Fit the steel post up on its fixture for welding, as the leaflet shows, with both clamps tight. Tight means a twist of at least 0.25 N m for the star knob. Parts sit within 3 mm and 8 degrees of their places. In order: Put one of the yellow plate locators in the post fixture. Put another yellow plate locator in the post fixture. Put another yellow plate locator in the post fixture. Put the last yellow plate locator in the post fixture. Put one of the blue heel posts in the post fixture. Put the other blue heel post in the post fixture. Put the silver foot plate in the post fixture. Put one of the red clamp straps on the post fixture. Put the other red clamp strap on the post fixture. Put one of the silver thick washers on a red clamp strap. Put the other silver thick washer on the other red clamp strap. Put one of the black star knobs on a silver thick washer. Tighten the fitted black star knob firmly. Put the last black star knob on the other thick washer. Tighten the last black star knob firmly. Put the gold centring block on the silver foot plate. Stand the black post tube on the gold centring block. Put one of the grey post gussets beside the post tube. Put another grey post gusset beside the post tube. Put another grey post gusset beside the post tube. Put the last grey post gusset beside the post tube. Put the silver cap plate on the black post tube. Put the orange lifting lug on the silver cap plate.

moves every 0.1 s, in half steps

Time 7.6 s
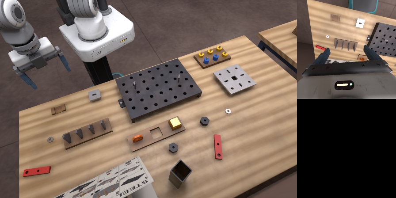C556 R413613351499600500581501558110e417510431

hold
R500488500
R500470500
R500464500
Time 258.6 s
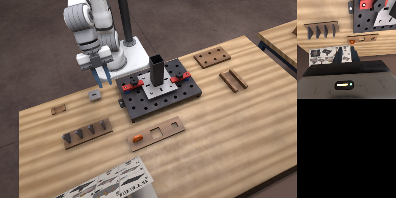C556 R453629351516591462594498535026e437557464

R397538434
R398540432499502502500
R400540433
R400540433500502503500
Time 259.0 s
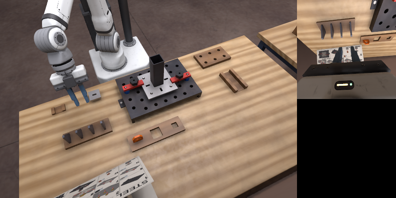C556 R431637337516591461594498535026e436557447

R400542433
R402548435
R413558443
R438574459
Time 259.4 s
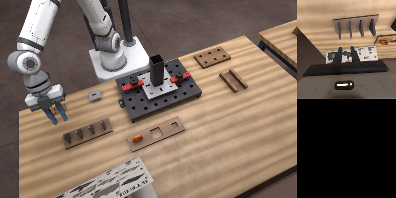C556 R411647323515591462594499534026e429560428

R466576475
R488558489
R498536496
R501520498
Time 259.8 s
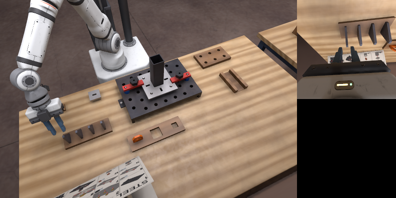C556 R407659320515591461594499534026e425563420

R501512498
R503506500
hold
R501502498
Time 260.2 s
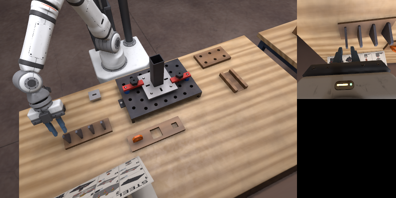C556 R407661320515591461594499534026e425563419

hold
hold
hold
R500516503
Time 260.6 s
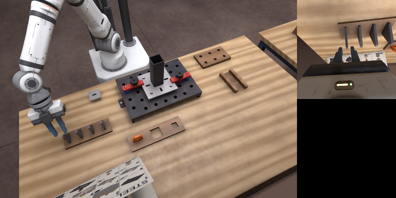C556 R407661320514591461594499534026e425564419

R502534504
R500546503
R500548500
R500542500
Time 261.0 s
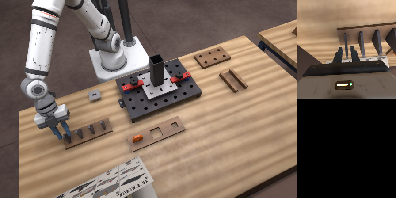C556 R407671320515591462594499534026e423565415

R500526500
R499512502
hold
hold
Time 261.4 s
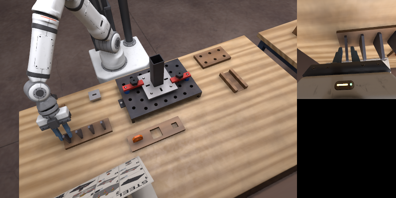C556 R407674320514591461594499534026e423566414

R500498500498500499474
hold
R500500500
hold
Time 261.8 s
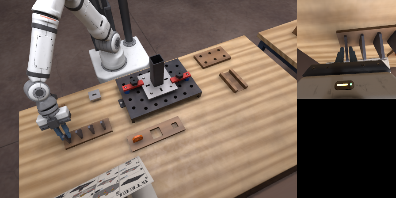C556 R407674320515591461594499534011e423566414

hold
hold
hold
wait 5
R502476501
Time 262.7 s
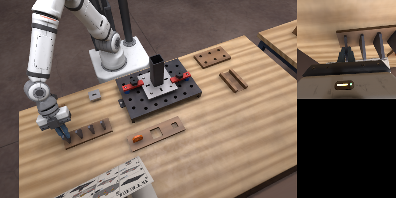C556 R407673320515591461594499534008e423566414

R504448501500496500500
R509418504500486500500
R514400508500476500500
R532398524500468500500
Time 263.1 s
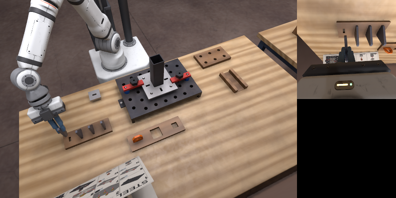C556 R410655322520591463589499545008e425563421

R556408539500464500500
R578436556500460500500
R593462566500456500500
R599480568501454498500
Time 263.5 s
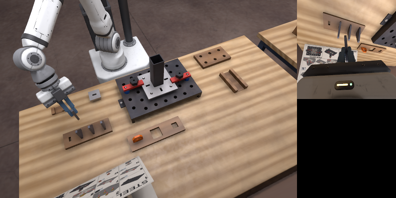C556 R426643334529591470571500570008e431559433

R602488571501452498500
R604492572501450498500
R607490574501448498500
R608492573501448498500
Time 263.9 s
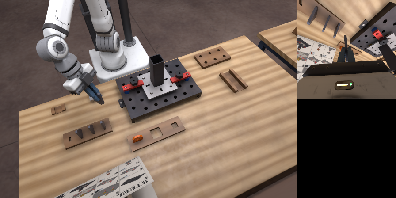C556 R448641349538591483541499591008e436557444

R607494574500448500500
R603492576500448500500
R602490578501450498500
R601488575501454498500
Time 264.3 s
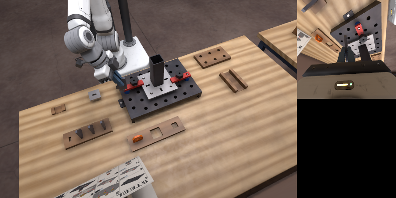C556 R470639365541591498505499600008e437557452

R601490575501456498500
R598506573501458498500
R590528567501460498500
R563554549501468498500
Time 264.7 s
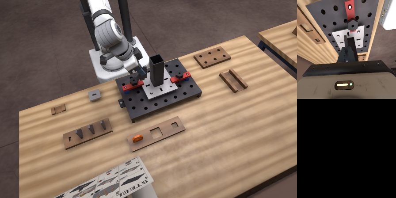C556 R489643380539591511475499597008e437557454

R533572529501474498500
R512562511501484498500
R502538501
R498518499
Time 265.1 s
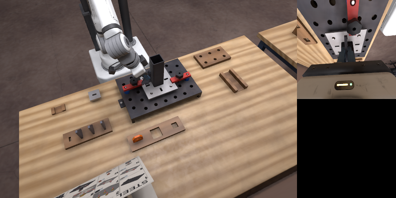C556 R491654382539591515466499594008e439557448

R498510499
R500506500
hold
R500502500
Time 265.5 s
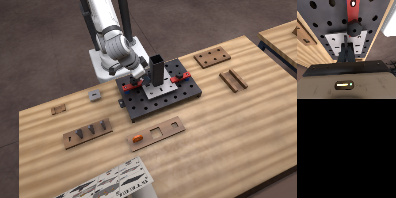C556 R491655382539591515466499594008e439557448

hold
hold
hold
hold
R502500501498498499500
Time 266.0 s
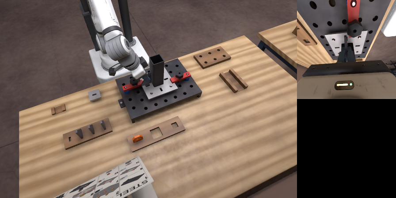C556 R491655382539591515466499594008e439557447

R502502504
R504502505500498500500
R505502504
R503504502
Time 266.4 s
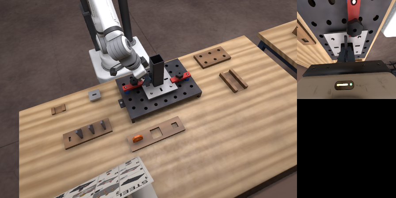C556 R492656383539591515465499594008e439557447

R502506501
R500508500
R500508500
R500508500
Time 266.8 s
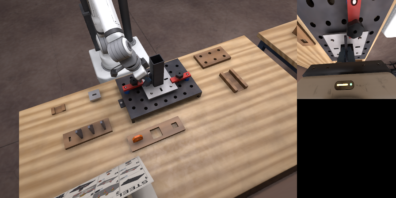C556 R492658383539591515465499594008e440557446

R500508500
R500510500
R500508500
R500508500
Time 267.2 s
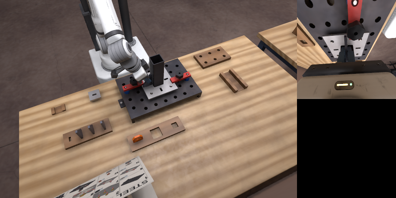C556 R492660383539591515465500594008e440557445

R500510500
R500512500
hold
R501500498500500500500
hold
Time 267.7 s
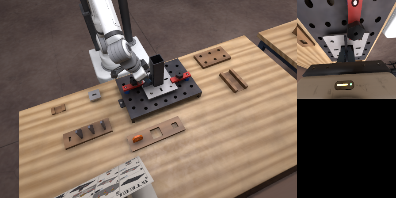C556 R492660383539591516465499594008e440557445

hold
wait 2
R500500500500500500514
R500500500500500500512
hold
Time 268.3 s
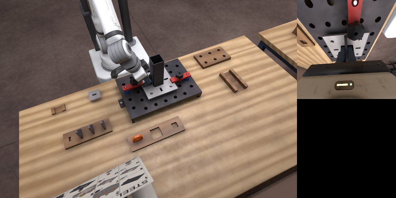C556 R492660383539591516465499594016e440557445

hold
hold
R500484500
R500460500500500500507
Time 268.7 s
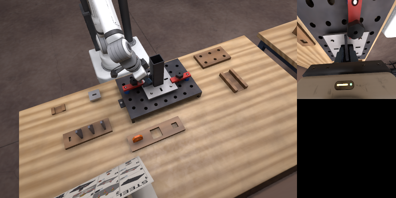C556 R492657383539591516465499594020e440557446

R501434498500504500500
R498412496500512500500
R480410480500522500500
R454422461500532500500
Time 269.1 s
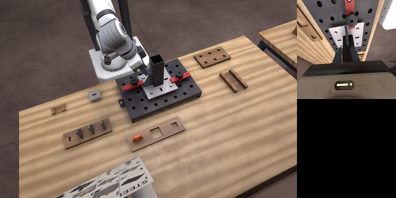C556 R490640380541591510476500597027e437557454

R430450440500542500500
R414480428500548500500
R401502422500552500500
R396512418500556500500
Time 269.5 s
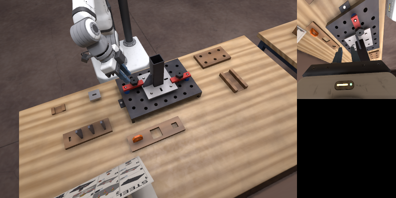C556 R471636365542590495512499599027e437557455

R395514420500558500500
R397514421500560503500
R395514420500562503500
R394512419499562502500
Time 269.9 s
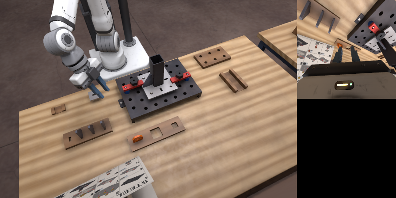C556 R449638348536591478554498584027e437557449

R394510421499560502500
R397512424500558503500
R400524426502554501500
R406542428500550500500
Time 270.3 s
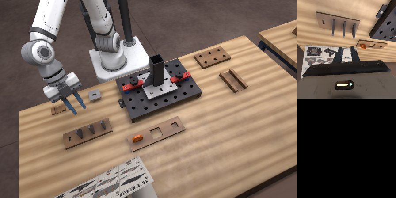C556 R428642332525591467583498555027e434558438

R427562444499544502500
R455582467499538502500
R478576486499526502500
R491554496499512502500
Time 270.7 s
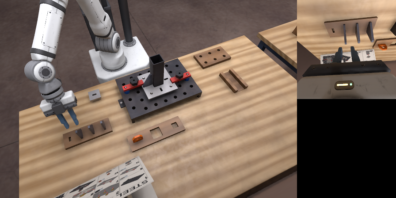C556 R420656325516591462594498535027e430560428

R497530500
R498516499
R498510499
hold
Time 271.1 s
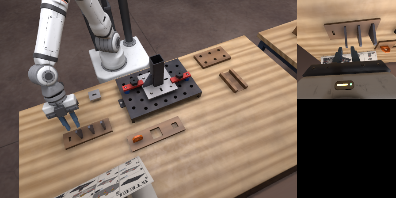C556 R419660325515591461594499534027e430561426

hold
R500502500
hold
hold
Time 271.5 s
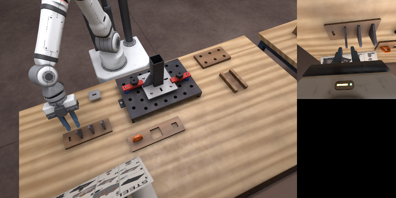C556 R419660325515591461594499534027e430561425

hold
R502516501
R500536503
R500550503
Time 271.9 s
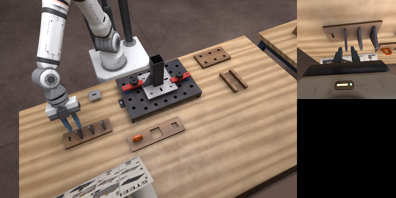C556 R419665325515591461594499534027e429561424

R499552504
R499542502
R499528502
R500514500
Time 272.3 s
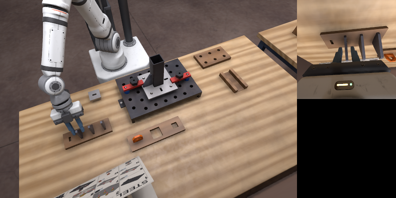C556 R419673326515591461594499534027e428563419

hold
R500500500
R500498500502500501474
hold
